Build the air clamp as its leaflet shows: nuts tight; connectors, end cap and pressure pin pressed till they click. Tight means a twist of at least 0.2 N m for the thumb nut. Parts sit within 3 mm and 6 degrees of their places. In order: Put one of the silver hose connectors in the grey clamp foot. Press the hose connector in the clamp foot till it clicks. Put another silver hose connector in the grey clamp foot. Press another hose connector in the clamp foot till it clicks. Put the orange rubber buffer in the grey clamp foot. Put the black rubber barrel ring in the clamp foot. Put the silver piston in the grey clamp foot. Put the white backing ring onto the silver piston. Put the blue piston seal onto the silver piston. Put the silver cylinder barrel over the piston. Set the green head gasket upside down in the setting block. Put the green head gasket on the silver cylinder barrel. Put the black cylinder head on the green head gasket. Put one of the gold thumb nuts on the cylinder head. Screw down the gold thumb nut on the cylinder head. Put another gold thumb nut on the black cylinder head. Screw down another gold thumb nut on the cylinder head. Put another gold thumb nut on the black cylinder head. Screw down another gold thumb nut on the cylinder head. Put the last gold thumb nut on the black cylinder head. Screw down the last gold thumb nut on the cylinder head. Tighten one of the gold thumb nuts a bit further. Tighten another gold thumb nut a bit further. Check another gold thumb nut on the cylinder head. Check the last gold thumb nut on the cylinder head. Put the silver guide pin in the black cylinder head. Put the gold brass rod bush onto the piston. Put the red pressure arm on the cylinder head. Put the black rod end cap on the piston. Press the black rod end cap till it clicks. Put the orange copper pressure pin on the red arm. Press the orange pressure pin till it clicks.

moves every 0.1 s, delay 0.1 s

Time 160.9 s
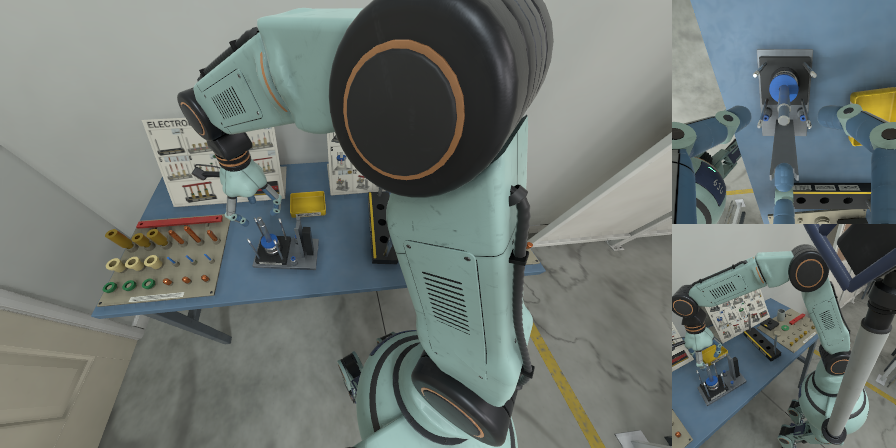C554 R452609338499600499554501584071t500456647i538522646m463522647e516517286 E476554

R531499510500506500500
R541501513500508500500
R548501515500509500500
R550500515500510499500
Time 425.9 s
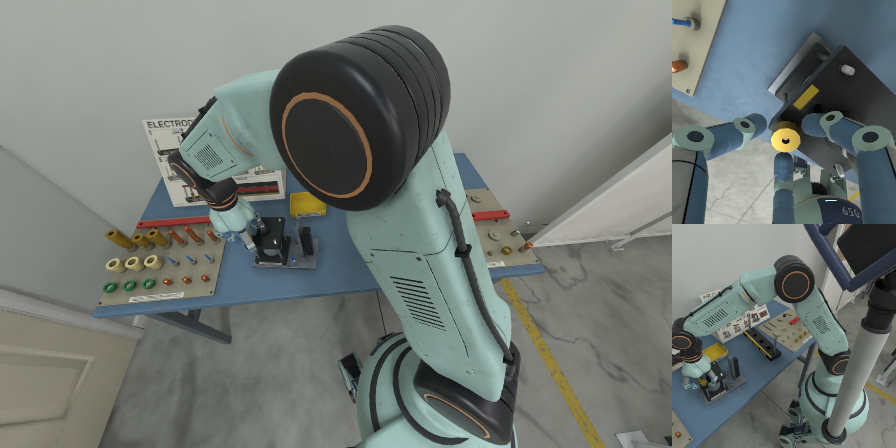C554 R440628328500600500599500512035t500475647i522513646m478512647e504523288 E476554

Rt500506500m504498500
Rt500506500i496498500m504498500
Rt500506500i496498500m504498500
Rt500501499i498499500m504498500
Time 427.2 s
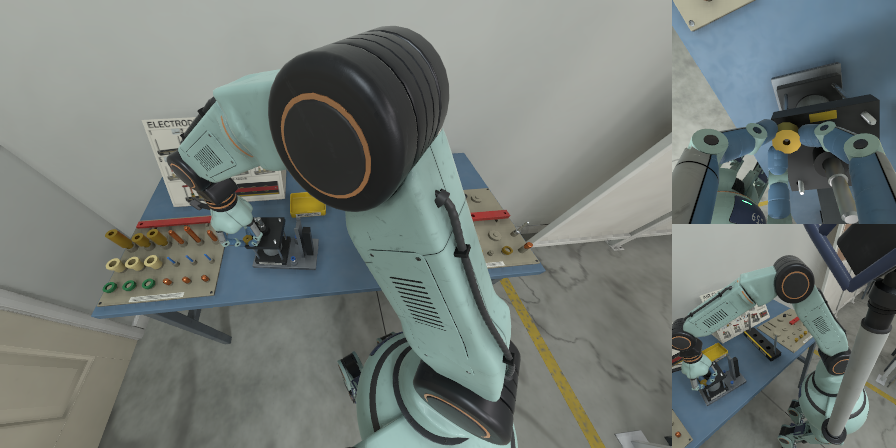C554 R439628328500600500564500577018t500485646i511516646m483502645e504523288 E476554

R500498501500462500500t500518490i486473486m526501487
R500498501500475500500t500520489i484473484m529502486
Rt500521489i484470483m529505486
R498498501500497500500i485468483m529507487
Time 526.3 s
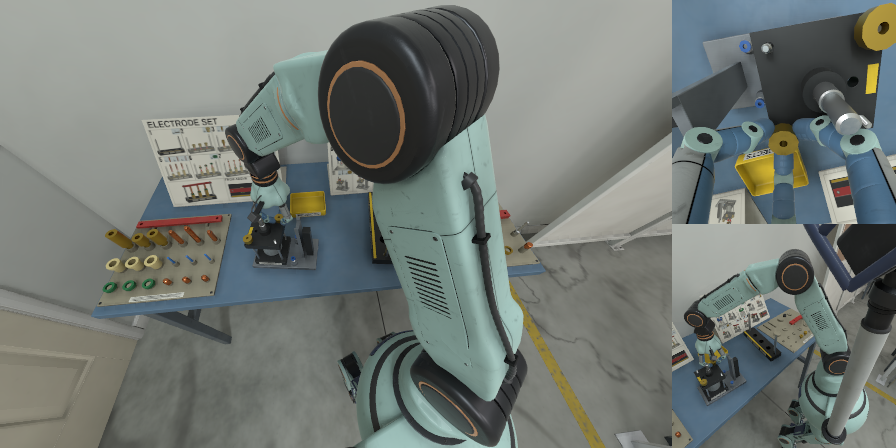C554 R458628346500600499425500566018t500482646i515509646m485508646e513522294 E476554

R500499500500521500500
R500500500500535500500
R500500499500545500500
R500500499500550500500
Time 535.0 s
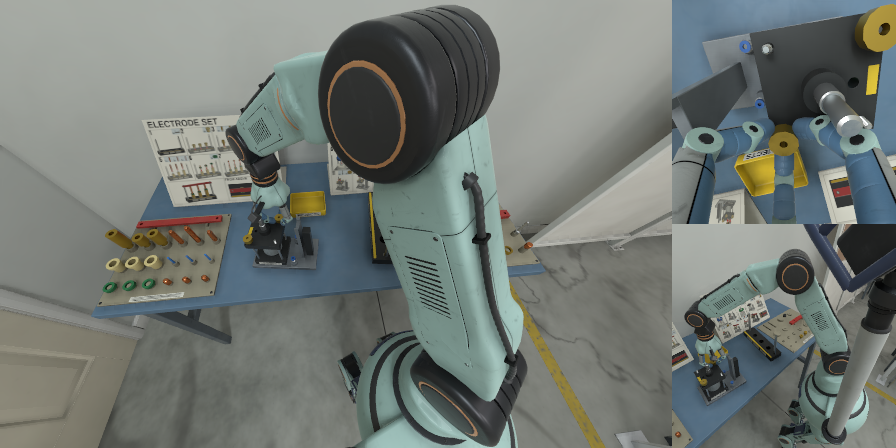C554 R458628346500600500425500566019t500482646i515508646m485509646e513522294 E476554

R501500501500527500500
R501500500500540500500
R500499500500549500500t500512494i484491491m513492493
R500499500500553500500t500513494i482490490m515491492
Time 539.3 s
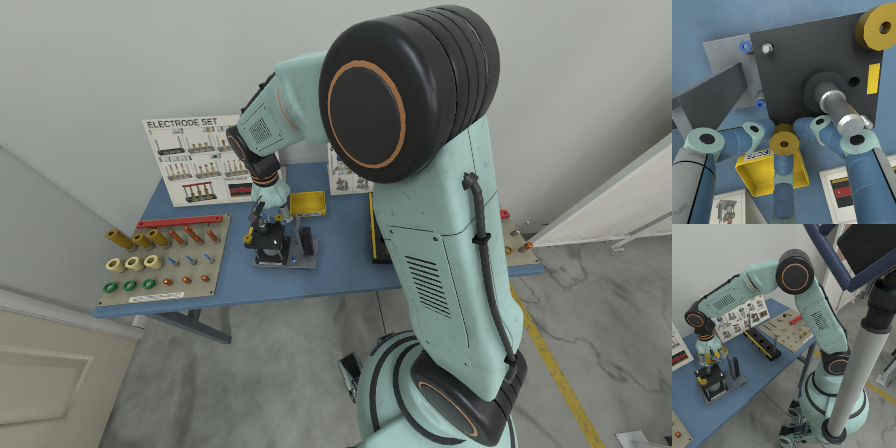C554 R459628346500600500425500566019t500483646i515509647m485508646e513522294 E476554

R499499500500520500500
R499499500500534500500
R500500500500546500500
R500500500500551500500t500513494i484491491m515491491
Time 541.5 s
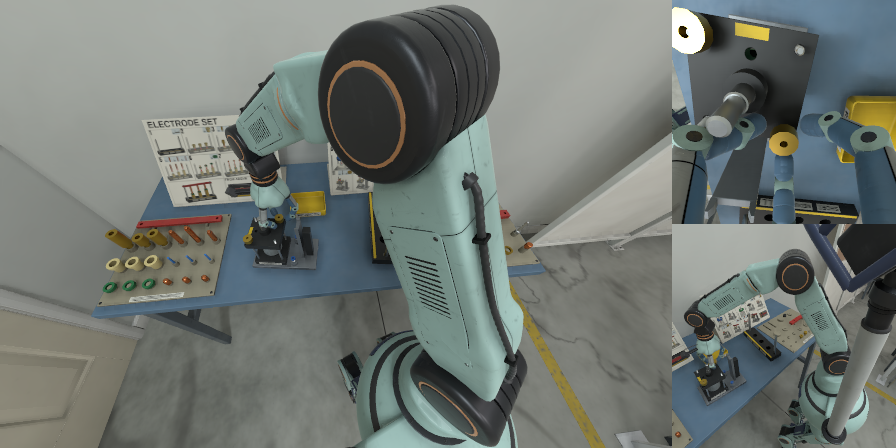C554 R458628346500600500539500592036t500474647i522513646m477513647e512522294 E476554

R500500500500477500500
R500500500500457500500
R500501499500447500500
R500501499500445500500
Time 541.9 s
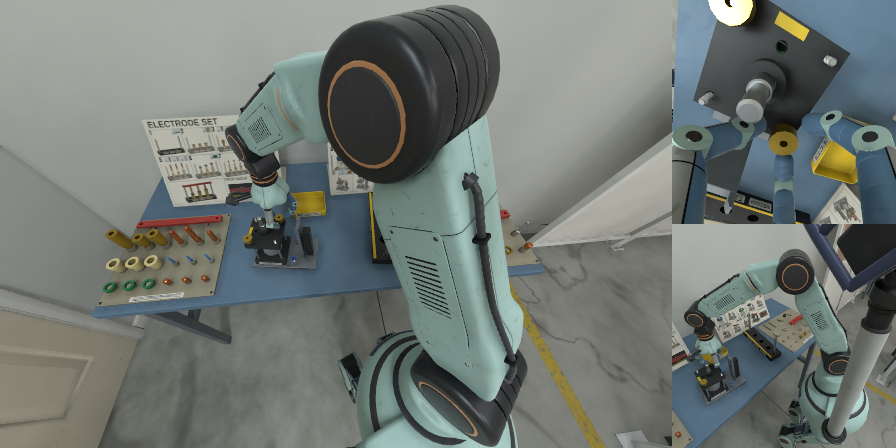C554 R458628346500600500496500600036t500474647i523513647m477513647e512522294 E476554

R500500500500445500500
R500500500500449500500
R500500500500468500500
hold
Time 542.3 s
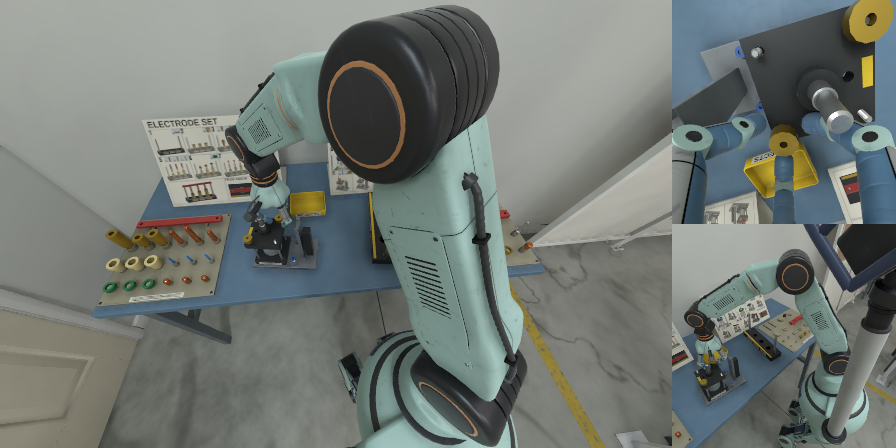C554 R458628345500600500428500569036t500474647i523513647m477513647e512522294 E476554

R500500500500498500500
hold
hold
Rt500505500i495497500m504497500
hold
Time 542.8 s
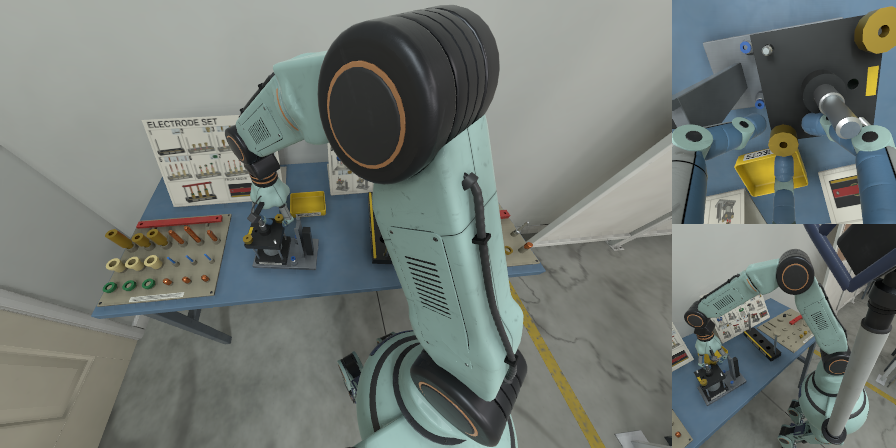C554 R458628345500600500425500566036t500474647i523513647m477513647e512522294 E476554

Rt500505500i495497500m504497500
Rt500505500i495497500m505498500
Rt500505500i495497500m505498500
Rt500505500i495497500m501500500
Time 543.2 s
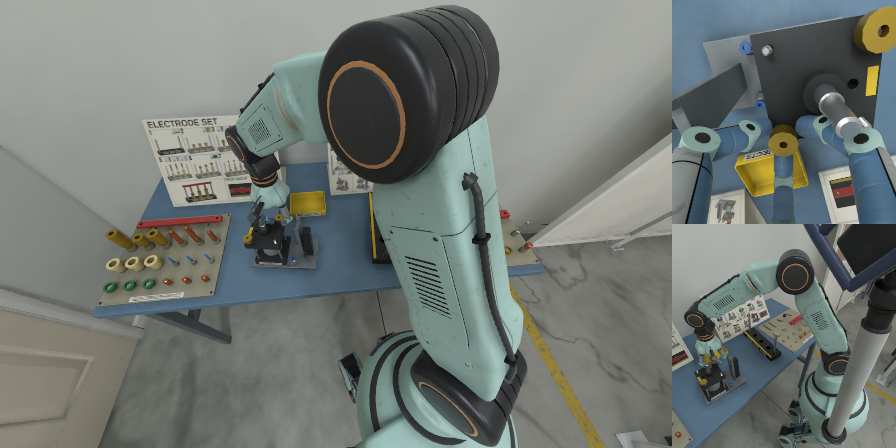C554 R458628345500600500425500566024t500480647i517510647m482510647e512522294 E476554

Rt500503499i495498498m505497498
Rt500509495i488493493m513493493
R500500500500503500500t500512494i485491491m517490491
R500500500500514500500
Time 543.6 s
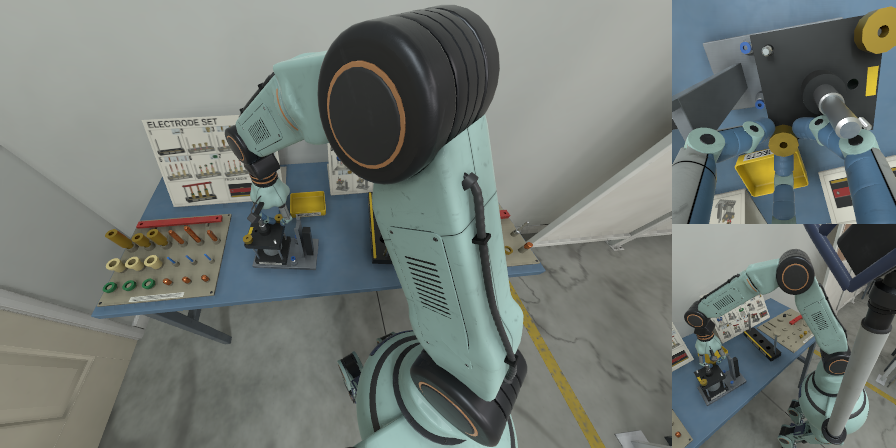C554 R458628345500600500425500566020t500483647i515508647m483510647e512522294 E476554

R500499501500527500500i486493492m515491492
R500499500500540500500i485494492
R500499500500549500500
R500499500500552500500t500512494i482493490m516489491
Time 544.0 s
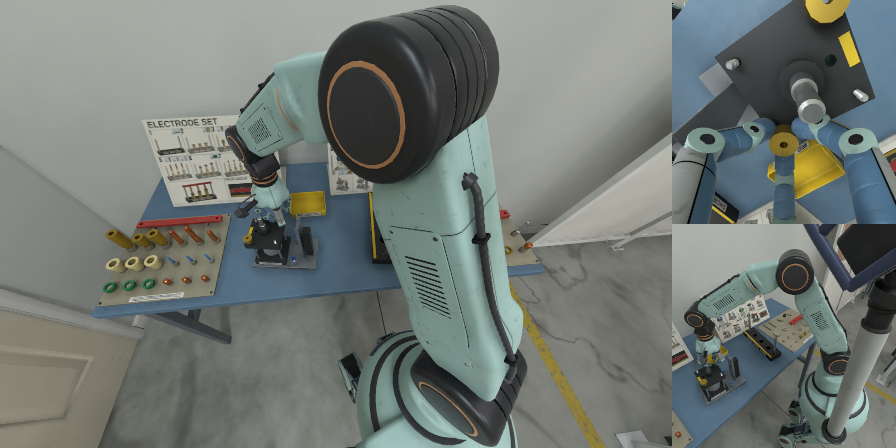C554 R458628345500600500464500593019t500483646i515508647m484510646e512522294 E476554

R500499500500551500500t500514493i480491488m518488489
R500499500500543500500t500515492i479490487m519487488
R501499500500530500500
R501499500500516500500
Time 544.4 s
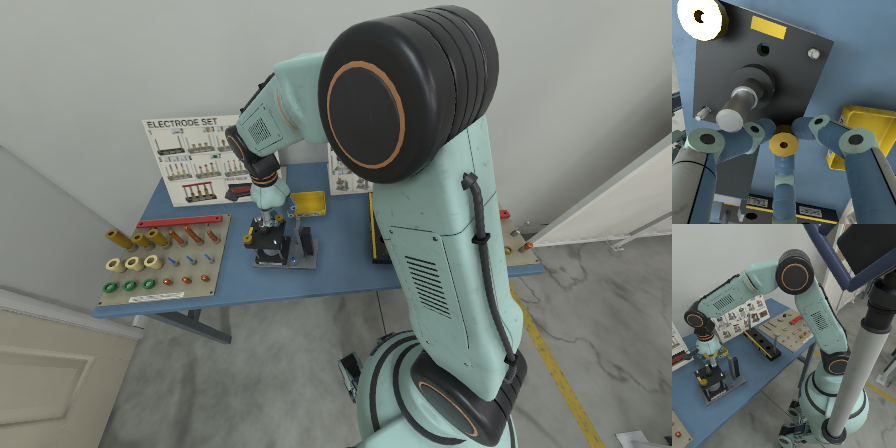C554 R458628346500600500531501595019t500483646i515508647m484510646e512522294 E476554

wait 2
Rt500511495i484493491m514490492
Rt500504499i494497498m505496498
Rt500499500i501500500m499501500
Rt500497500i502502500m497502500
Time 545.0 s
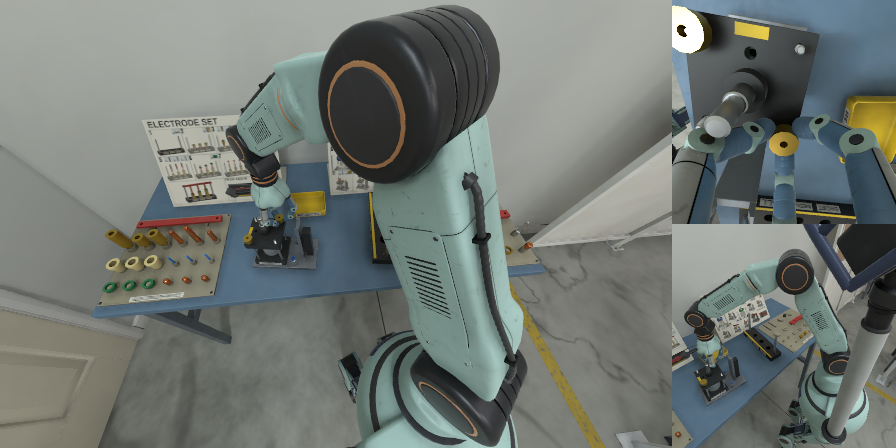C554 R458628346500600500539500592020t500482647i516508647m484510647e513522294 E476554

Rt500495499i503503499m496502499
Rt500493499i506505499m494503499
Rt500495500m496502500
Ri503502500
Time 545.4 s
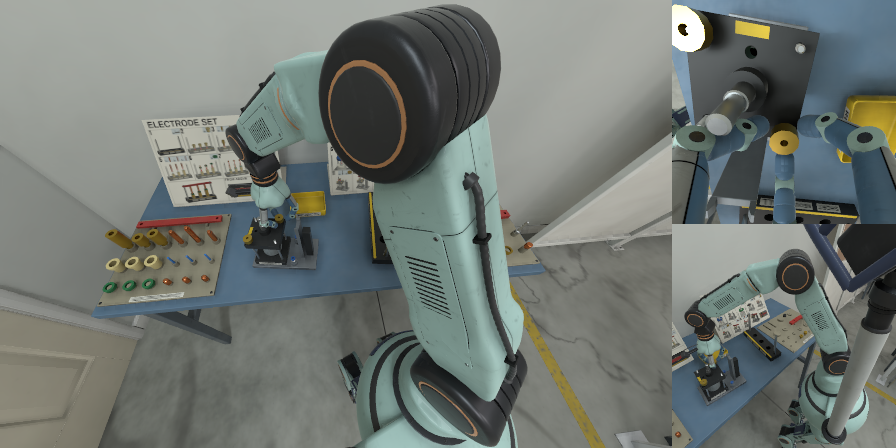C554 R458628346500600500539501592032t500476646i521511646m479513646e513522294 E476554

R500500500500497500500m499500501
R500500500500477500500
R500501500500456500500
R500501500500447500500
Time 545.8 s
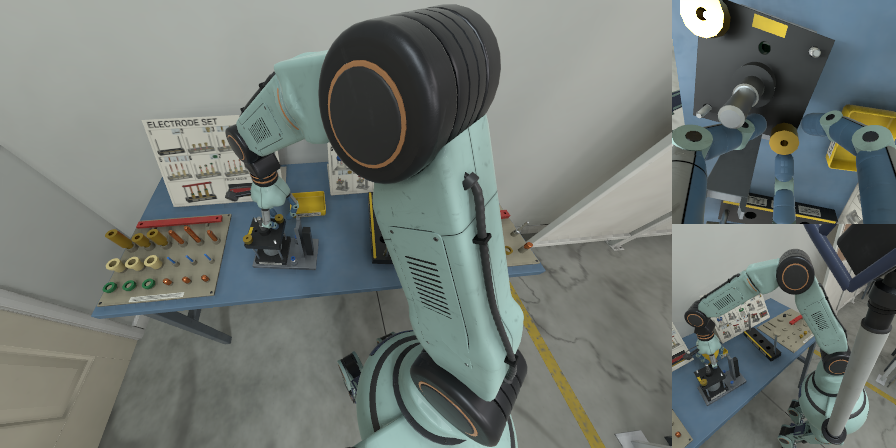C554 R458628346500600500516500599036t500474646i523513646m478513647e513522294 E476554

R500500500500445500500
R500500500500445501500
R499500500500449501500
R500500500500469500500
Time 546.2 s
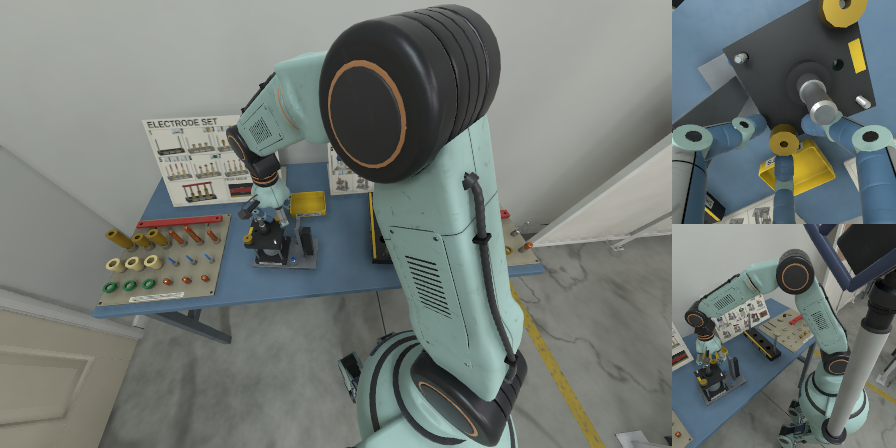C554 R458628346499600499439500579036t500474646i523513646m478513647e513522294 E476554

R500500500500488500500
hold
hold
Rt500505500i496498500m505497500
hold
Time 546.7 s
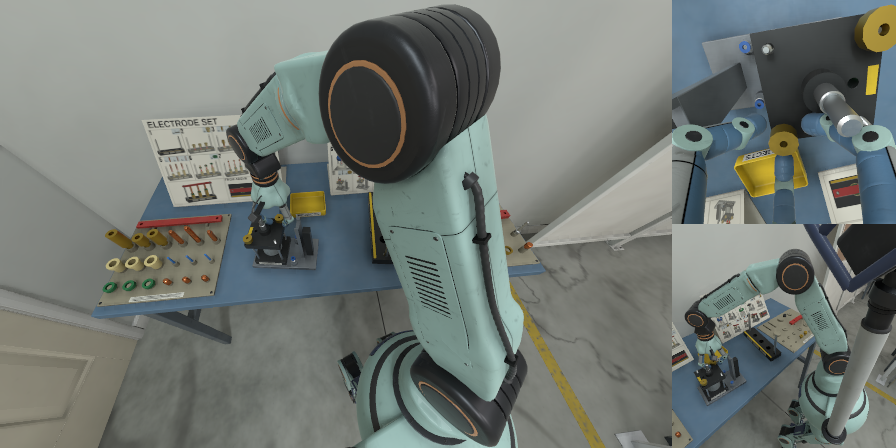C554 R458628346499600499425500566036t500474646i523513646m478513647e513522294 E476554

Rt500505500i496498500m505497500
Rt500505500i496498500m505497499
Rt500504500i496498500m505497499
Rt500499500i496498500m501499500
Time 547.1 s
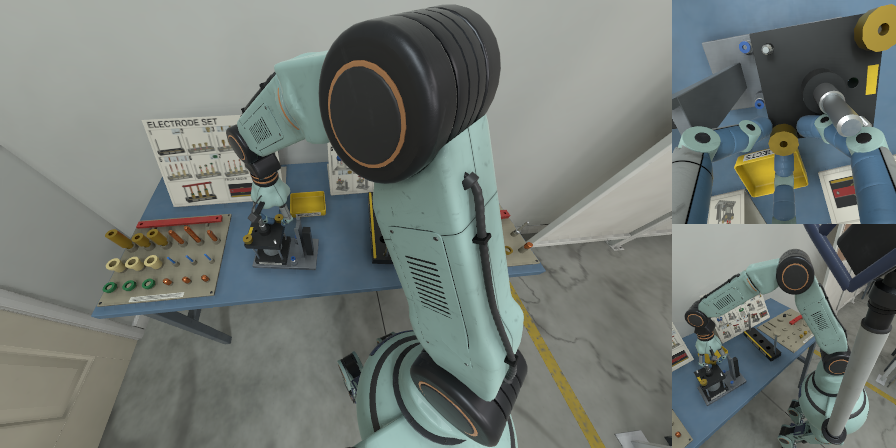C554 R458628346499600499425500566024t500480647i518510646m483510647e513522294 E476554

Rt500499500i498499500
Rt500507497i493496496m508495496
R500500500500503500500t500513495i487493493m515491492
R500500500500514500500t500511496i488493494m514492493
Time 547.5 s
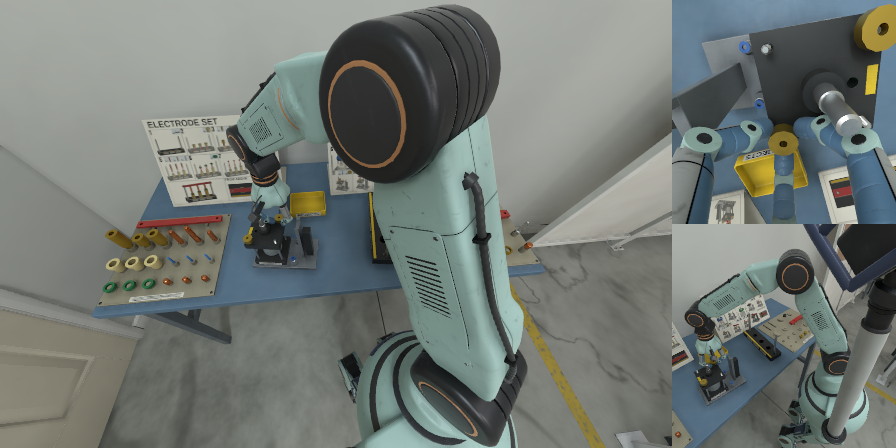C554 R458628346499600499425500566021t500481646i516509646m484509647e513522294 E476554

R500500500500527499500t500512495i487493493m515491492
R500500500500540499500
R500500500500549500500i485493492m515490491
R500500500500553500500
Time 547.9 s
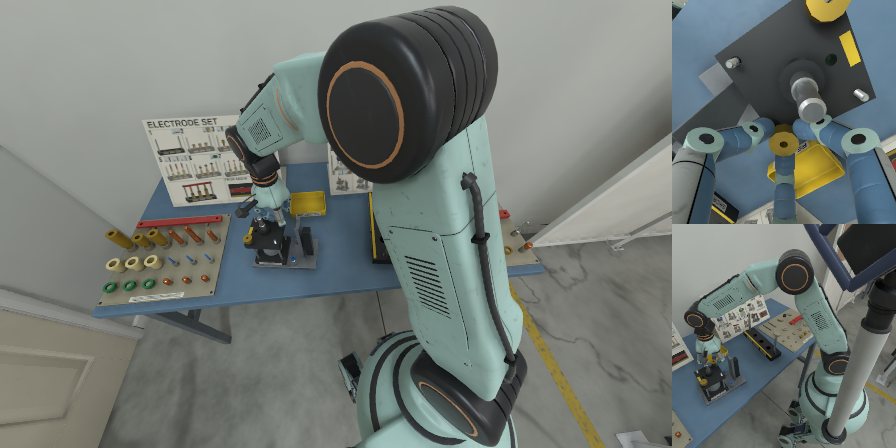C554 R458628346500600499464500593019t500482646i515508646m485510647e512522294 E476554

R500500500500551500500t500514494i484492491m517489490
R500500500500542500500t500515492i482490489m519488488
R500499500500530500500t500516492i481490489m520487488
R500499500500516500500
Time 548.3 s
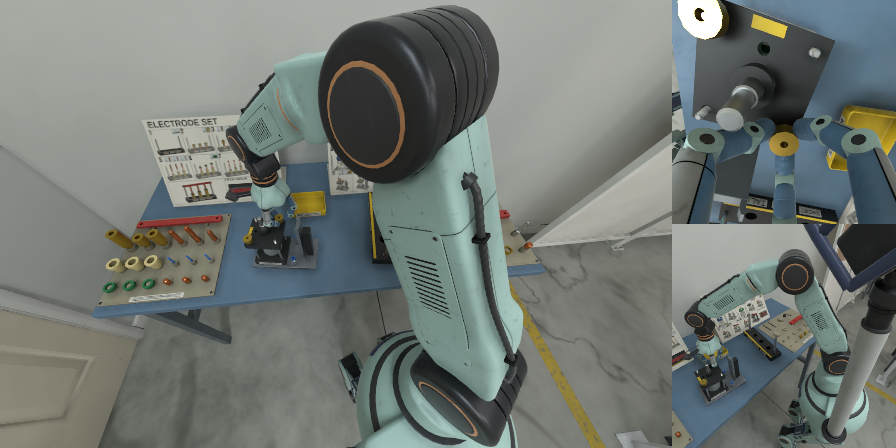C554 R458629346500600499531501595019t500483646i515509646m485510646e512522294 E476554

R500499500500505500500t500510495i487493493m514491492
hold
hold
Rt500511495
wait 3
Rt500506498i493496497m507495497
Rt500501500i499500500m501500500
Rt500498500i502501500m498501500
Rt500496500i503502500m497502500
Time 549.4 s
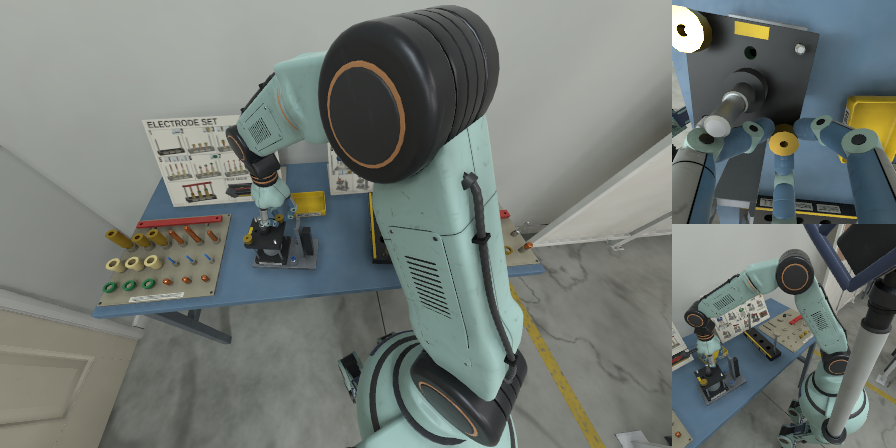C554 R458628346500600499539501592021t500482647i516509646m484510647e512522294 E476554

Rt500493499i506503499m494503499
Rt500494500i506503500
Ri504502501
Rt500499500
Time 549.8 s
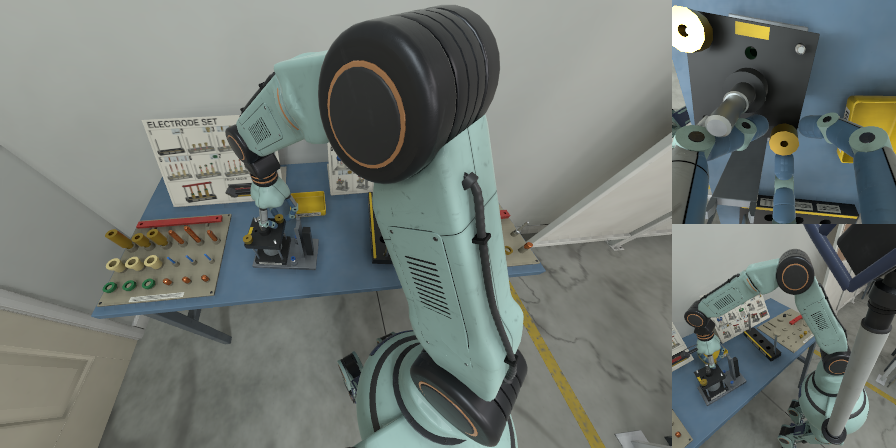C554 R458628346500600499539501592033t500475646i521512646m479512646e513522294 E476554

R500500500500488500500
R500500499500466500500
R500499499500450500500
R500499500500446500500
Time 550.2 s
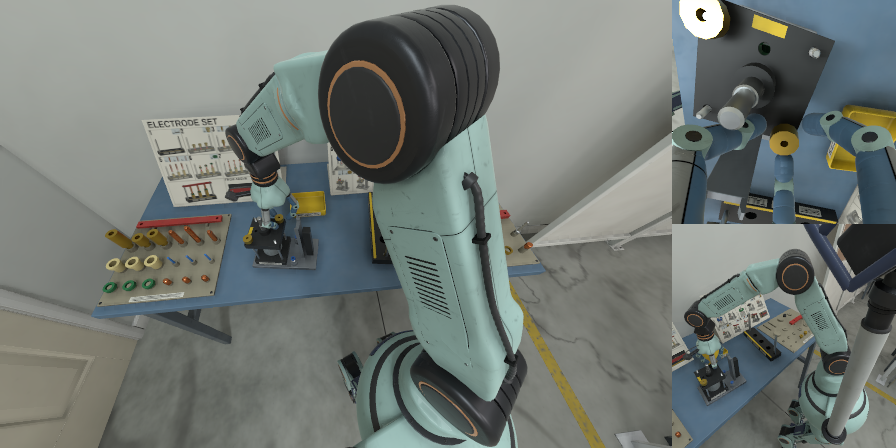C554 R458628345500600499506501600036t500474646i523513647m477513646e513522293 E476554

R500499501500445501500
R500500500500445501500
R500500500500458500500
R500500500500479500500
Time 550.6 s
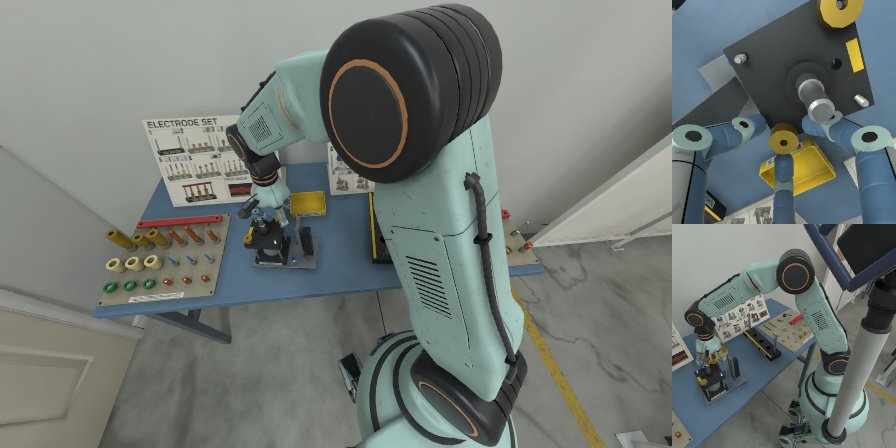C554 R458628346499600499439500579036t500474646i523513647m477513646e513521293 E476554

hold
hold
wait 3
R500501500
hold
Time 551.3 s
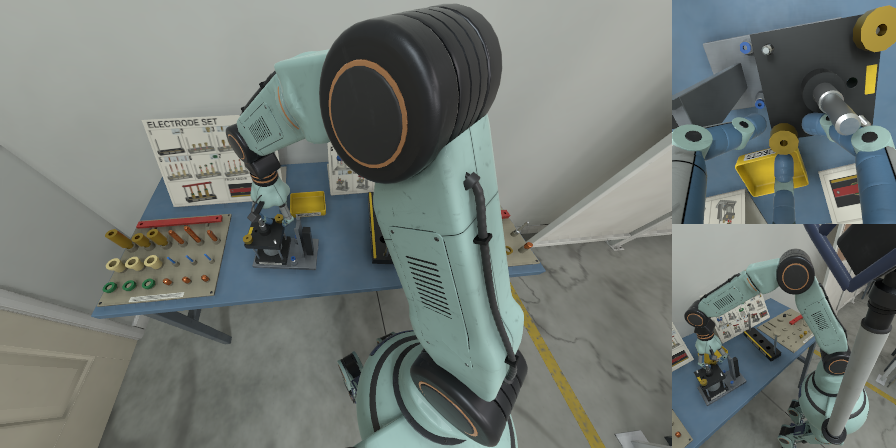C554 R458628346499600499425500566036t500474646i523513647m477513646e513522294 E476554

hold
hold
Rt500504500i495497499m504498500
hold
Rt500504500i495497500
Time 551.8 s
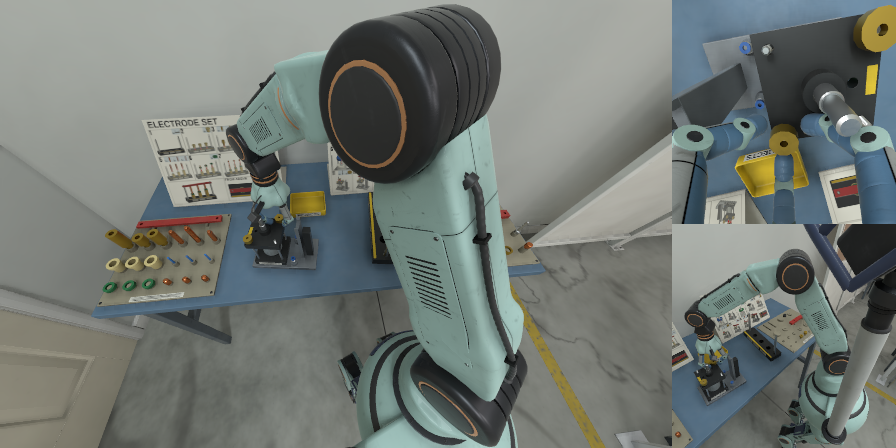C554 R458628346499600499425500566032t500476646i520512647m479512646e513522294 E476554

Rt500504500i496498500m504498500
Rt500504500i496498500m504498500
Rt500504500i496497500m504498500
Rt500504500i498499500m501499500
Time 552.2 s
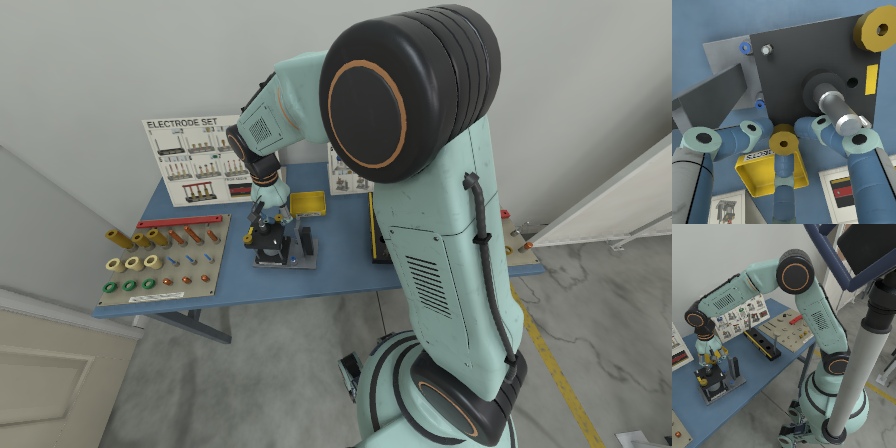C554 R458628346499600499425500566022t500481647i516509647m483510647e513522294 E476554

Rt500503499i495497498m504497498
Rt500509496i487493493m512493494
Rt500514492i481489488m519489489
Rt500515492i480488487m520489488
hold
R500499500500507500500i481489488m519489489
R500499500500521500500
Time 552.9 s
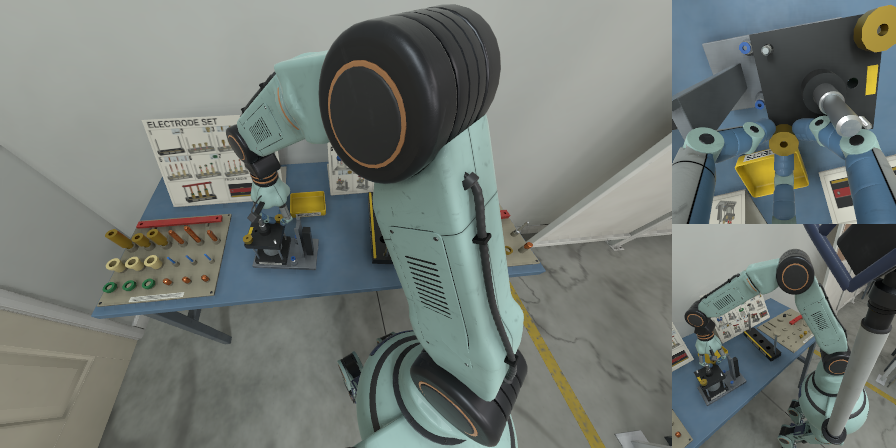C554 R458628345499600499428500569018t500483646i514508646m485509646e513522294 E476554

R500499501500534500500
R500499501500545499500
R500499500500551499500
R500500500500552500500
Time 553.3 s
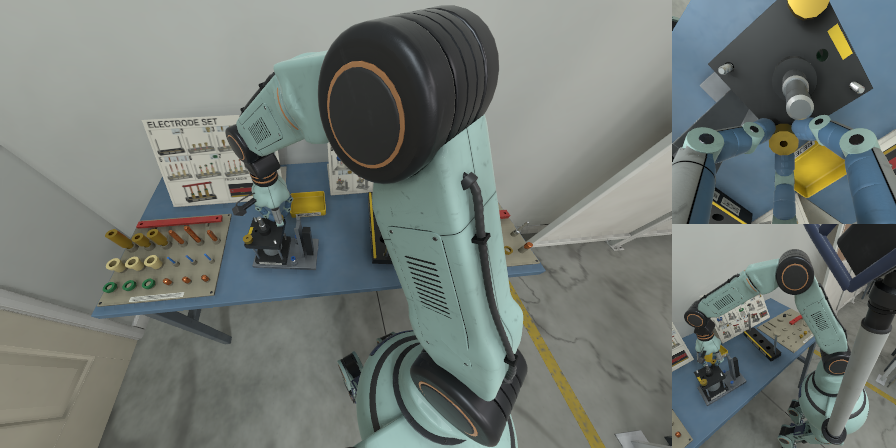C554 R458628346500600499474501596018t500483646i515508646m485509646e512522294 E476554

R501499500500547500500
R501499500500537500500
R500500500500523500500
R500499500500509500500
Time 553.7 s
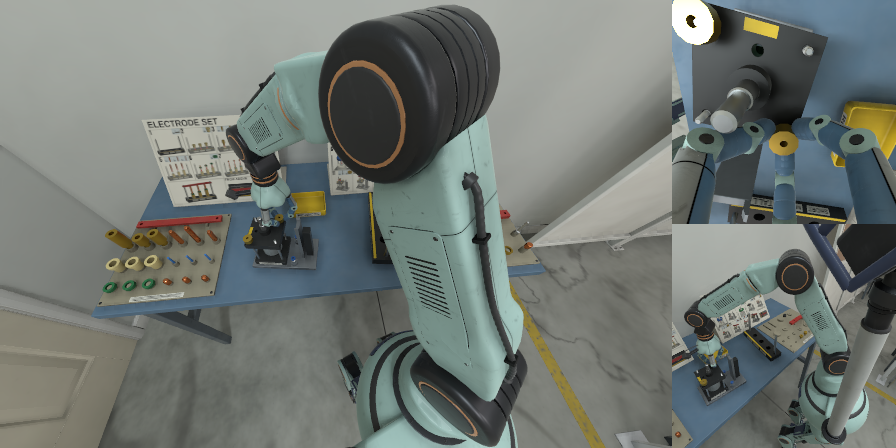C554 R458628346500600499535501594018t500483646i515508646m485509646e513522294 E476554

R500499500500502500500
hold
hold
Ri480491488m517488489
hold
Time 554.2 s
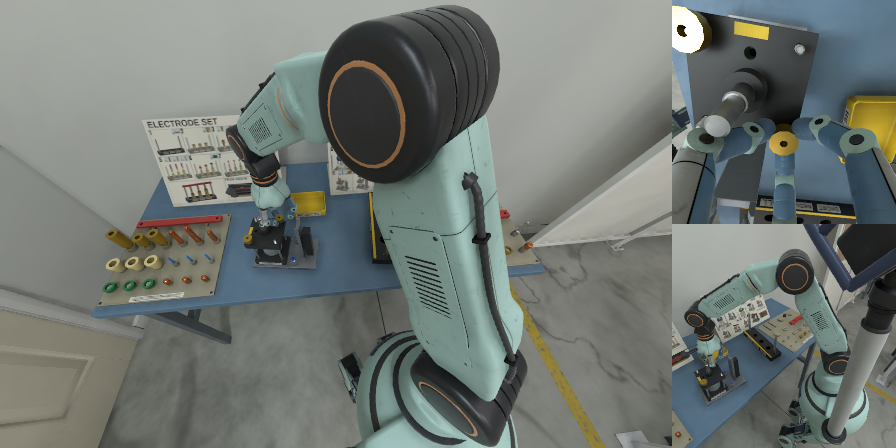C554 R458628346500600499539501592018t500483646i515508646m485509646e513522294 E476554

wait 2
Rt500507497i490495495m509494496
R501499499t500501500i500499500m501500500
Rt500498500i502501500m498501500
Rt500496500i503502500m497502500
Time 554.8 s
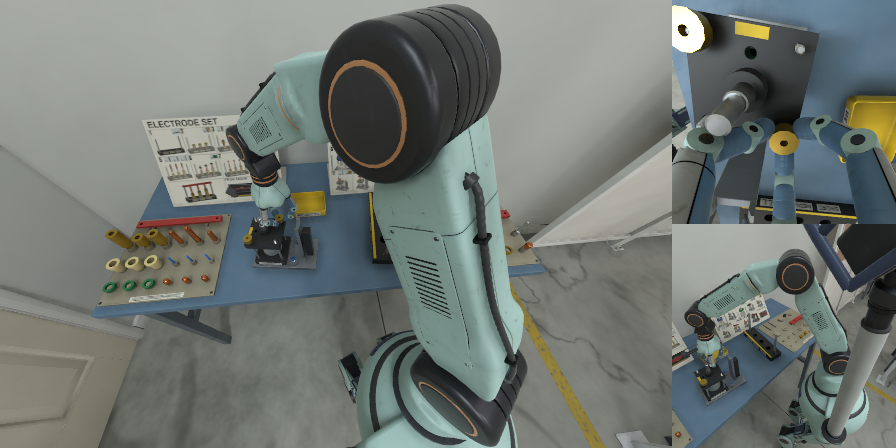C554 R458628346499600500539501592021t500482647i516509647m484510646e513522294 E476554

Rt500493500i505504500m494503500
Ri506504499
Ri504502500
hold
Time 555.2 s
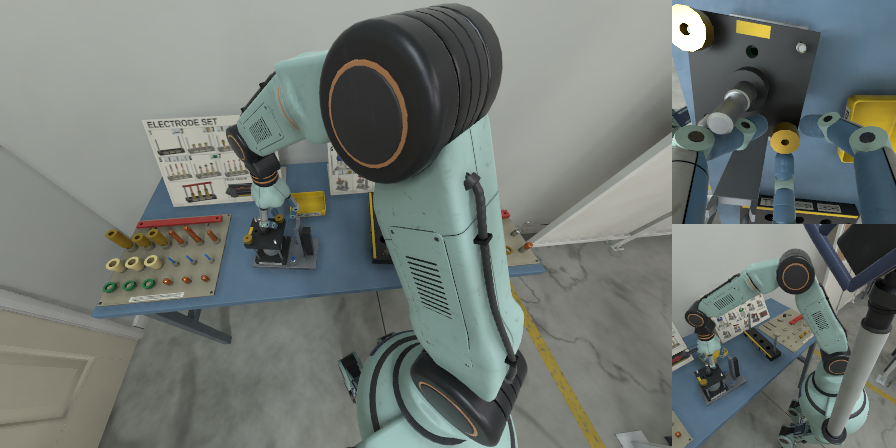C554 R459628345500600499539501592034t500475647i521513646m479513646e513521293 E476554

R499500500500488500500
R499500500500466500500
R500500500500450500500
R500500500500445500500
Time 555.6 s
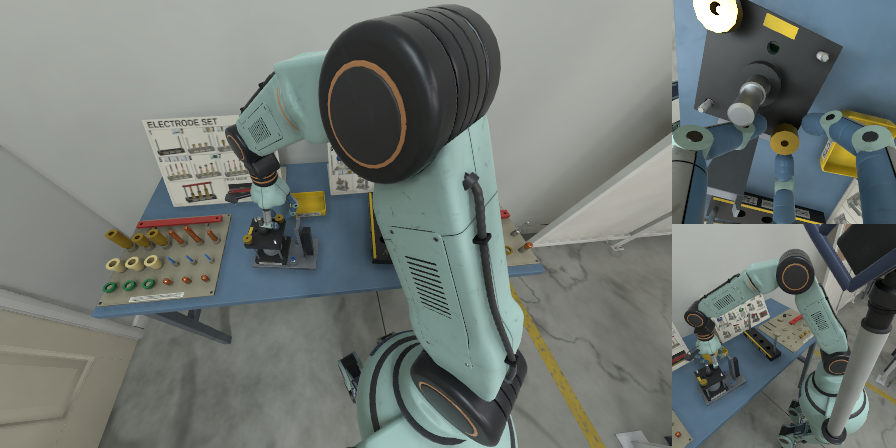C554 R458628345500600499507501600035t500475647i523513647m478513647e513522294 E476554

R500500500500445500500
R500500501500445501500
R500500501500457501500
R500500500500480500500
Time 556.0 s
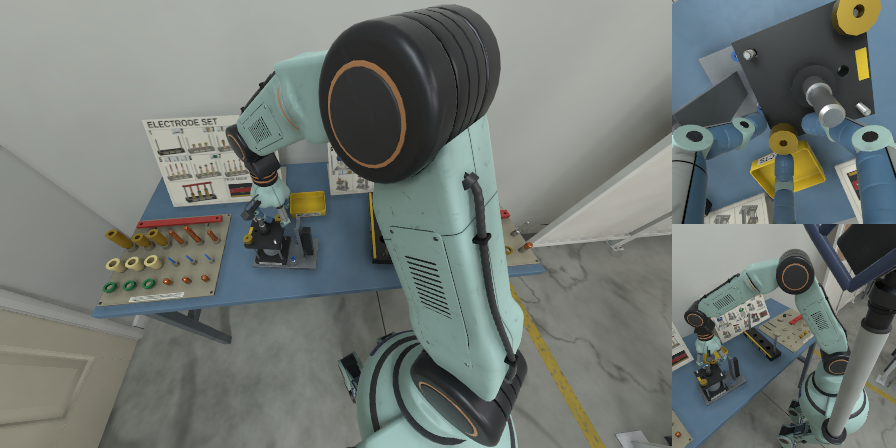C554 R458628346499600499432500574035t500475647i523513647m478513647e513522294 E476554

hold
R500500500
R500500500500500500500
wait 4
R500501500
hold
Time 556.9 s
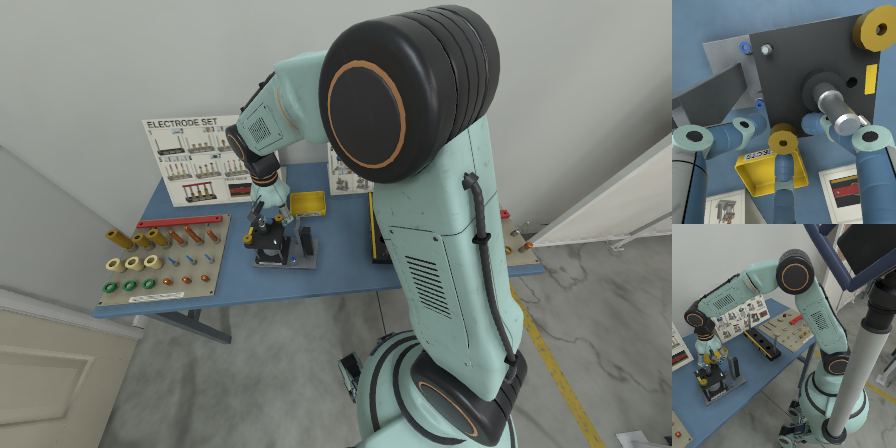C554 R458628346500600499425500566035t500475647i523513647m478513647e513522294 E476554

hold
hold
Rt500505500i496498500m504497500
hold
Rt500505500i495498500m504497500
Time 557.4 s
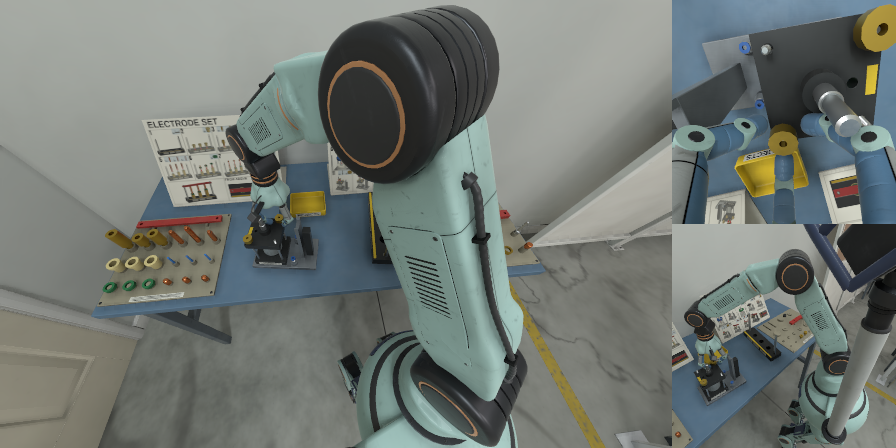C554 R458628346500600499425500566031t500477647i521512647m479512647e512522294 E476554

Rt500505500i495498500m504498500
Rt500505500i496497500m504498500
Rt500500499i496497500m505498500
Rt500499500i498498500m500500499
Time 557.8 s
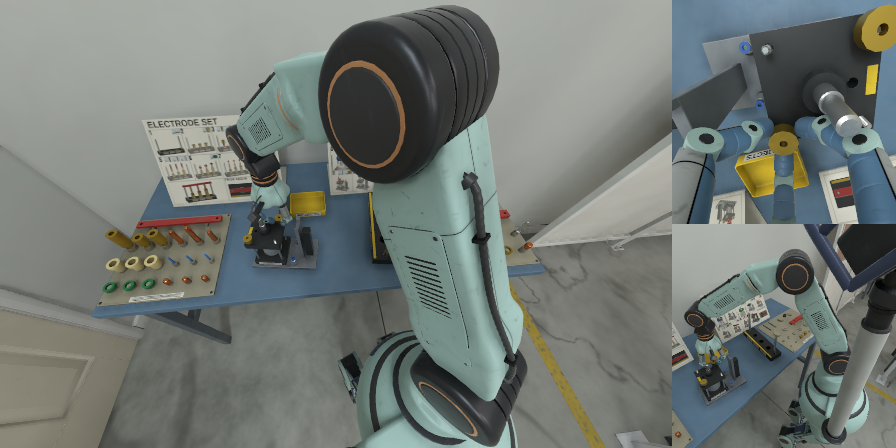C554 R458628346500600499425500566022t500481647i516509647m483510647e512522294 E476554

Rt500508497i492496496m508495496
R501500500500507500500t500515494i485492491m515491491
R501500500500521500500t500519491i480489487m521488487
R500500500500534500500t500517492m520488488
R500500500500545500500
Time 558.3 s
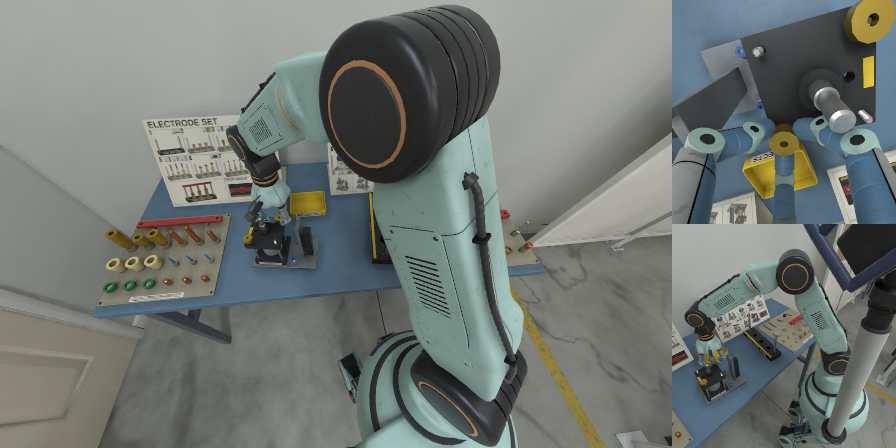C554 R458628346499600499436500577019t500483646i515509646m485510646e513522294 E476554

R500499500500551500500m518487489
R500499500500553499500
R500499501500547499500
R500499501500536500500
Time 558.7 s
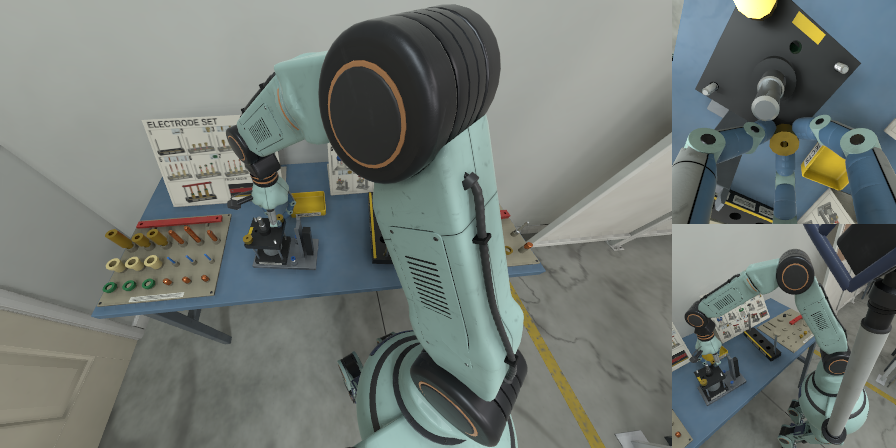C554 R458628346500600499512501599018t500483646i515508646m485510646e512522294 E476554

R500500500500523501500
R500500500500510500500
hold
hold
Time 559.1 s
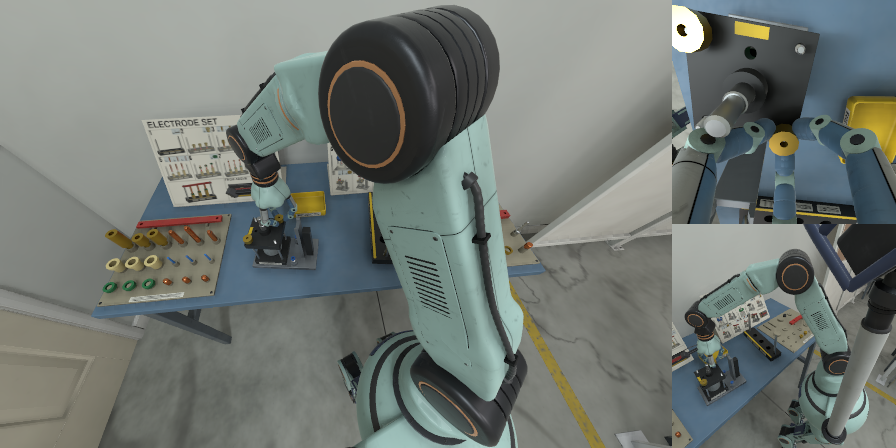C554 R458629346500600499540501592018t500483646i515508646m485510646e512522294 E476554

Rt500512494i485493492m514489492
Rt500504498i494497498m505496498
R500499500t500499500i501500500m499501500
Rt500497500i503501500m498502500
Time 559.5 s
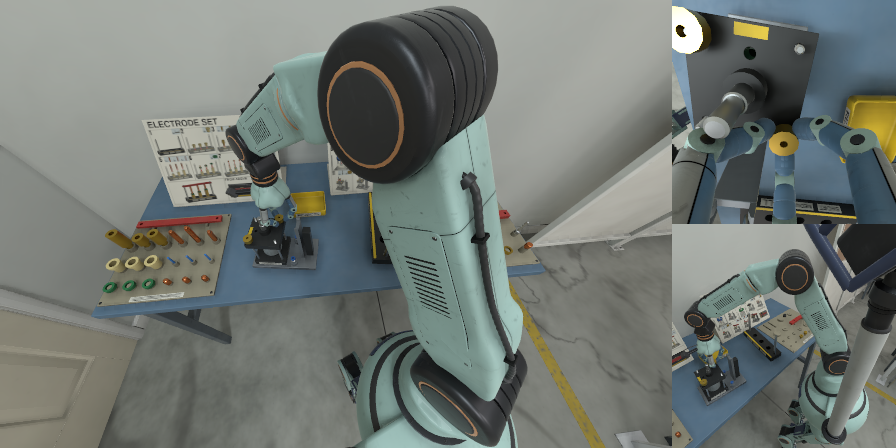C554 R458628346500600499540501592019t500483647i515508646m485510646e512522294 E476554

Rt500496500i504502500m496502500
Rt500493500i506504500m493503500
Rm495502500
Rt500497500i503502500
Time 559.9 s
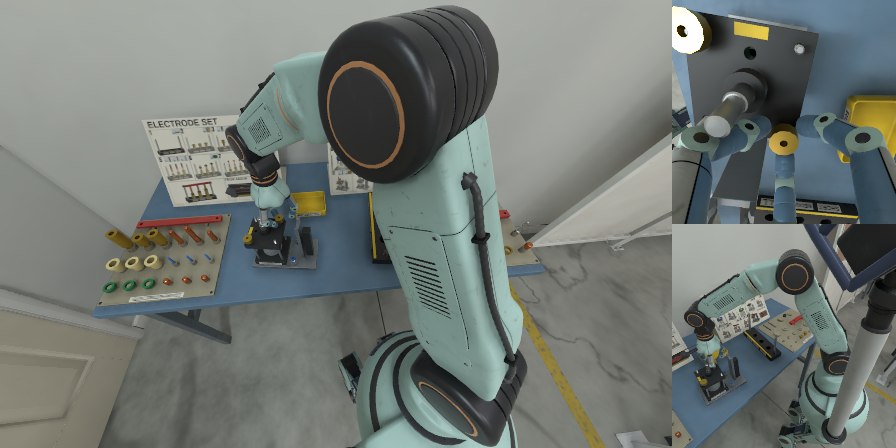C554 R458628346500600499540501592029t500477647i520510647m480512646e512522294 E476554

R500500500500496500500
R500500500500477500500
R500500500500456500500m500499500
R500500501500447501500
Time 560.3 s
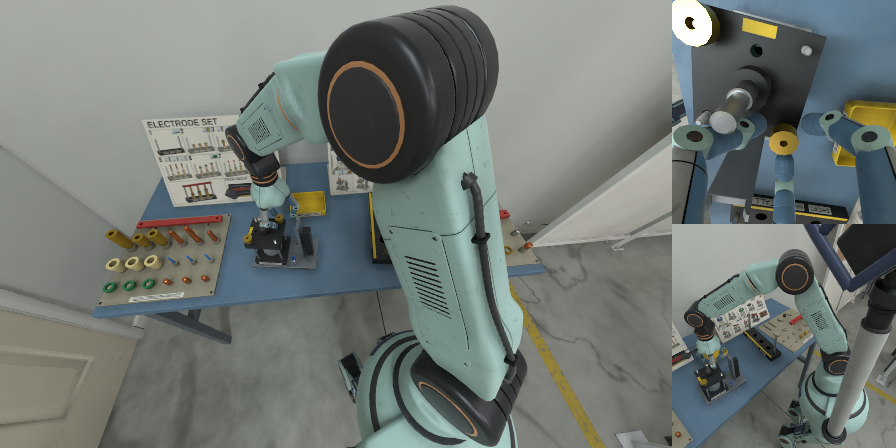C554 R458628346500600499526501597036t500474647i523512647m478513646e512522294 E476554

R500500501500446501500
R500500500500445500500
R500500500500448500500
R499500500500468500500
